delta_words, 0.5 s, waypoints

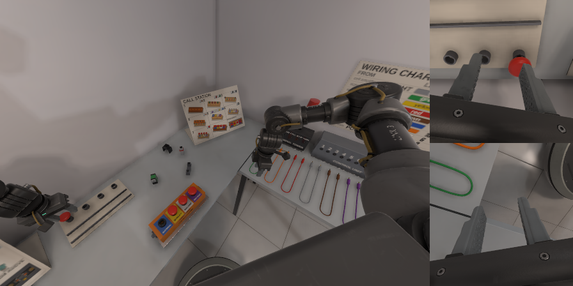R 207 585 401, 0 100 1, -5 1 -100, 40. L -586 603 207, -11 98 17, -80 1 -60, 47. Base. Camera 1457, 0 71 70, 100 0 0

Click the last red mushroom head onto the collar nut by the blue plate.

R right 0 L left 43 down 1 near 1 ccw 8 B500500500
